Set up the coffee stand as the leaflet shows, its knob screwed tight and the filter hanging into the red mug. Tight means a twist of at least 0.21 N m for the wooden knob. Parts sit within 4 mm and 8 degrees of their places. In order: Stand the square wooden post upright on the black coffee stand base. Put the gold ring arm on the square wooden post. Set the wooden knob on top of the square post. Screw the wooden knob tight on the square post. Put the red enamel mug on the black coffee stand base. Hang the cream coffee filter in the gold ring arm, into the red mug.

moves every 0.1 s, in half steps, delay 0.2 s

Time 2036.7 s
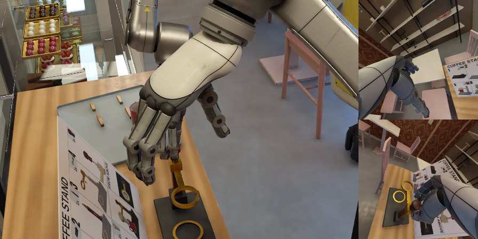C536 R483680471500600500473500404036t514525634i526576636m507577635r489543571e485583568 L491603374500600500583500556104t509510633i525388635m507387635r489387631e575600347

Rt501504500i500494499m500496500
Rt501504500i500495500m500496500
Rm500496500
Rt500499500i500501500m500499500
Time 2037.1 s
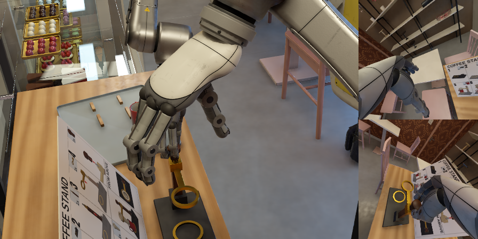C536 R483680471500600500473500404027t515529634i526570635m507573635r489543571e485583568 L491603374500600500583500556104t509510633i525388635m507387635r489387631e575600347

Rt500506499i499498499m500499499r500500499
Rt501512497i499495498m500496498r500500497
Rt501516496i499493498m500494498
Rt501515496i499493498m500494498r500500497
Rt501516496i499491498m499492498r500500497
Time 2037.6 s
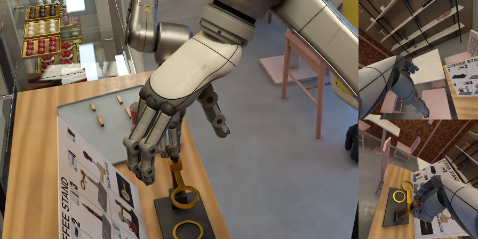C536 R483680471500600500473500404023t515531634i526569635m507570634r489543568e485583568 L491603375500600500583500556104t509510633i525388635m507387635r489387631e575600347

Rt501516496r500500497
Rt501517496r500500497
Rt501516496r500501497
Rt501514496i499493498m500494498r500501497
Rt500507498i499496499m500497499r500500499
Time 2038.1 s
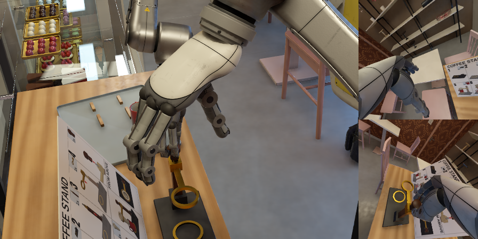C536 R483680471500600500473500404022t515531634i526569635m506569635r489543565e485583568 L491603375500600500583500556104t509510633i525388635m507387635r489387631e575600347

Rt500500499i500499500m500499500r500499502
Rt500499500i500501500m500501500
hold
Rt500501500i500501500m500502500
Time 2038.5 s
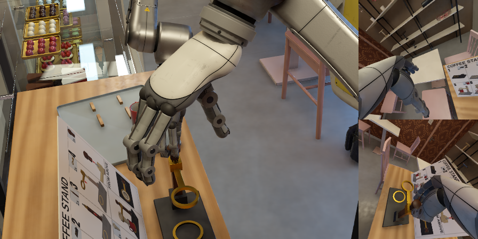C536 R483680471500600500473500404024t515529634i526569635m506570635r489544564e485583568 L491603374500600500583500556104t509510633i525388635m507387635r489387631e575600347

Rt500499500i500502500
Rt499496500i500505500m500505500
Rt499495500i500506500m500505500r500500503
Rt499497500r500500504
Rm501502500r500500505
hold
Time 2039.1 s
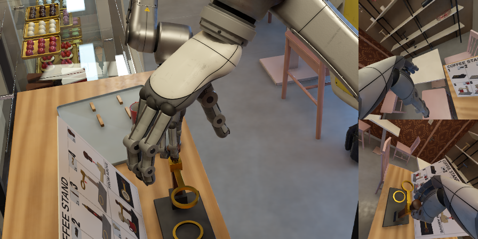C536 R483680471500600500473500404034t514525634i526575635m506576635r489543567e485583568 L491603374500600500583500556104t509510633i525388635m507387635r489387631e575600347

Rr500500502
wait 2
Rt501504500i500497500m500497500
Rt501505500i500495500m500496500
Rt501505500m500496500
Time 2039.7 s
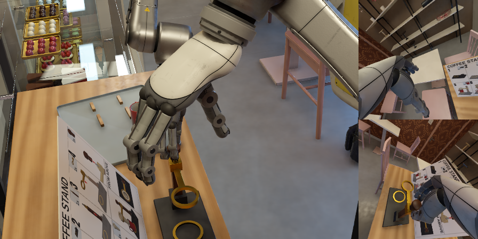C536 R483680471500600500473500404036t514525634i526576635m507577635r489543571e485583568 L491603375500600500583500556104t509510633i525388635m507387635r489387631e575600347

Rt501504500i500495500m500496500
Rt500499500i500499500m500499500
Rt500505498i499498499m500498499
Rt501514496i499494498m499495498r500500497
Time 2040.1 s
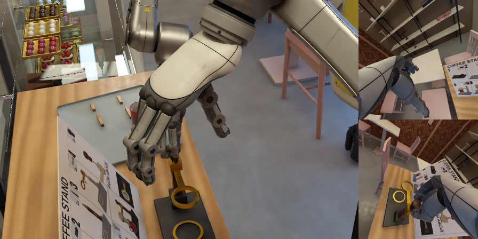C536 R483680471500600500473500404027t515529634i526571635m507572635r489543571e485583568 L491603375500600500583500556104t509510633i525388635m507387635r489387631e575600347

Rt502523493i498490497m499491496
Rt502522493i499490497m499491496r500500497
Rt502522493i499489497m500491497r500500497
Rt501521493m500491497r500500497
Rt501521493i498489497r500500497
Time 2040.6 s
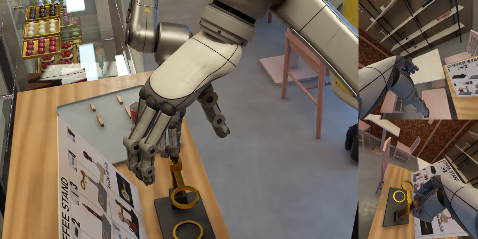C536 R483680471500600500473500404022t516532633i526569635m506570634r489543568e485583568 L491603375500600500583500556104t509510633i525388635m507387635r489387631e575600347

Rt501521493r500501497
Rt500511497i499495498m500496498r500500499
Rt500501500i501500500m500500501r500500502
Rt500499500i501501500m500501500
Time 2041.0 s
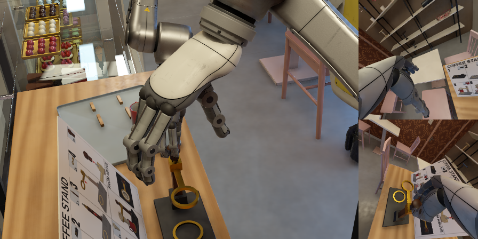C536 R483680471500600500473500404022t515532634i526569635m506570634r489544564e485583568 L491603375500600500583500556104t509510633i525388635m507387635r489387631e575600347

Ri500501500m500501500
Rt500500499
Rt500500499i500501500m500501500
Rt500497500i500504500m500504500
hold
Rm500502500
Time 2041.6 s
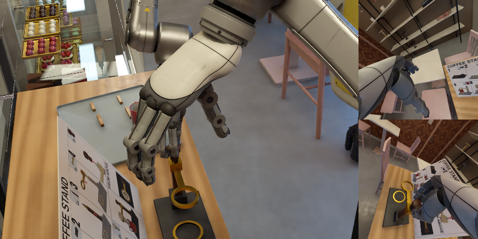C536 R483680471500600500473500404028t515529633i526572635m506572635r489544566e485583568 L491603374500600500583500556104t509510633i525388635m507387635r489387631e575600347

Rt500498500i500502500m500501500r500500502
Rr500500503
Ri499502501m500501501r500500504
Rt500499501m500501501
Rr500500502
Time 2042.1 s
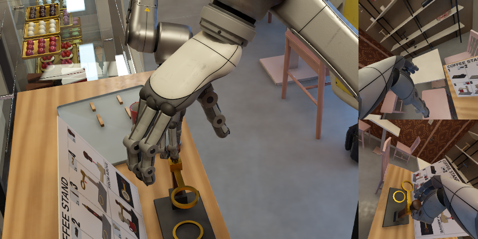C536 R483680471500600500473500404034t515526633i526575635m506575635r489543568e485583568 L491603374500600500583500556104t509510633i525388635m507387635r489387631e575600347

Rt500502501i500497500m500497500
Rt501505500i500494500m500495500
Rt501506500i500494500m500495500
Rt501505500i500495500m500495500
Rt500506499i500497499m500498499
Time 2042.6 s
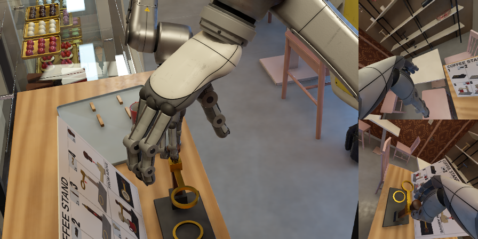C536 R483680471500600500473500404029t515528634i525573636m506573635r489543571e485583568 L491603374500600500583500556104t509510633i525388635m507387635r489387631e575600347

Rt501514496i499493498m500494497r500500497
Rt502521493i499491497m500491496
Rt501518494i499492497m500492497r500500497
Rt501518495i499491497m500491497r500500497
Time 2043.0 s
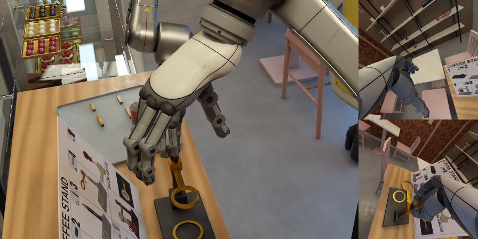C536 R483680471500600500473500404022t515532634i525569635m506570635r489544569e485583568 L491603375500600500583500556104t509510633i525388635m507387635r489387631e575600347

Rt501517495r500500497
Rt501518495r500500497
Rt501509498i499496499m500496499r500500499
Rt500501500i500501500m500501500r500500502
Rt500499500
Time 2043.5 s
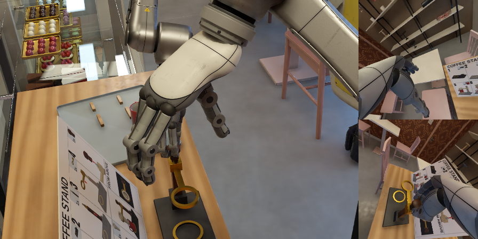C536 R483680471500600500473500404024t515530634i526570635m507571635r489543566e485583568 L491603375500600500583500556104t509510633i525388635m507387635r489387631e575600347

Ri500501500m500501500
Ri500501500m500501500
Rt500500499m500501500
Rt499496500i500504500m500505500
Rt499496500i500504500m500504500
hold
Ri500502500r500500502
Rr500500503
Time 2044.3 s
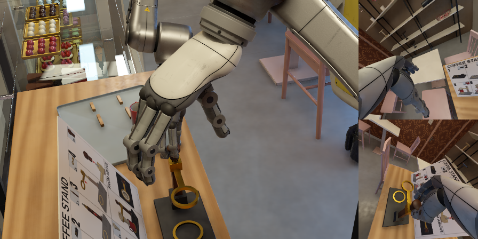C536 R483680471500600500473500404033t515526634i526574635m507576635r489544567e485583568 L491603374500600500583500556104t509510633i525388635m507387635r489387631e575600347

Ri500501500m500501500r500500503
Rr500500502
hold
Rt501504500i500497500m500496500r500500501
Rt501505500i500496500m500495500
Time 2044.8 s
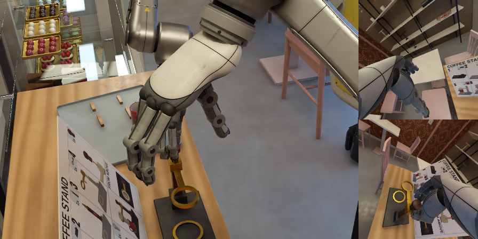C536 R483680471500600500473500404035t514525634i526576635m507577635r489543571e485583568 L491603374500600500583500556104t509510633i525388635m507387635r489387631e575600347

Ri500496500m500495500
Rt501504500i500496500m500495500
Rt500501500i499500500m500499500
Rt501510497i499497499m500496498r500500498
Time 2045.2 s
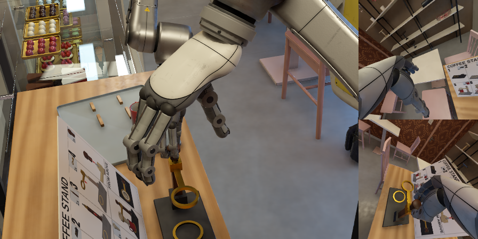C536 R483680471500600500473500404025t515530634i526571635m507571636r489543571e485583568 L491603375500600500583500556104t509510633i525388635m507387635r489387631e575600347

Rt501517495i499494498m500493497r500500497
Rt502520494i499492498m500491497r500500497
Rt501516495r500500497
Rt501515496m499492497r500500497
Rt501515496r500500497
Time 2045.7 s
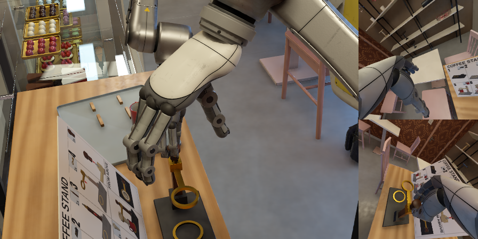C536 R483680471500600500473500404022t516532634i525570635m507570635r489544568e485583568 L491603375500600500583500556104t509510633i525388635m507387635r489387631e575600347

Rt501515496r500500497
Rt501515496i499494499r500501497
Rt500508498i500497499m500497499r500500499
Rt500501500i500500499m501500500r500500502
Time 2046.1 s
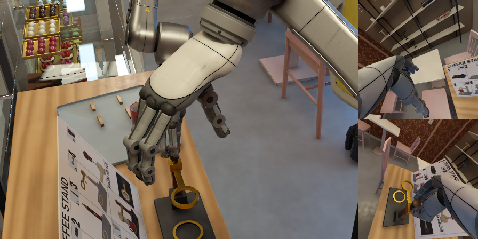C536 R483680471500600500473500404022t515532634i525570635m506570635r489544564e485583568 L491603375500600500583500556104t509510633i525388635m507387635r489387631e575600347

Rt500499500i500501500m500501500
Rm500501500
Rt500499500i500501501m500501500
Ri500501500m500501500
Rt499497500i500504500m500504500
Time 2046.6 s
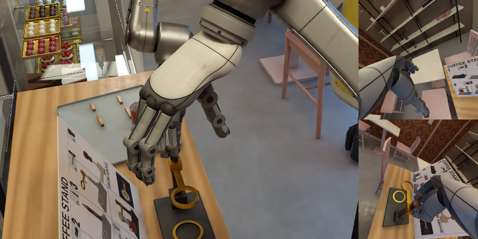C536 R483680471500600500473500404027t515529634i525571635m506572635r489544566e485583568 L491603374500600500583500556104t509510633i525388635m507387635r489387631e575600347

Rt499496500i500503500
Rt500497500i500502500
Ri500501500r500500502
Ri500502500m500501500r500500504
Rt500499500r500500504
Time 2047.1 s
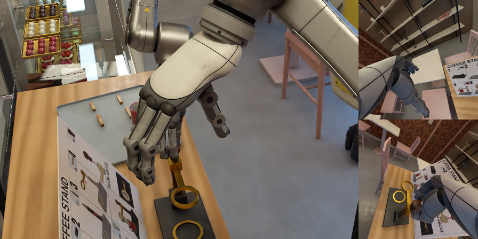C536 R483680471500600500473500404033t514526634i525574635m506575635r489544566e485583568 L491603374500600500583500556104t509510633i525388635m507387635r489387631e575600347

Rr500500503
hold
Rt501504500i500497500m500497500r500500501
Rt501505500i500496500m500495500
Ri500496500
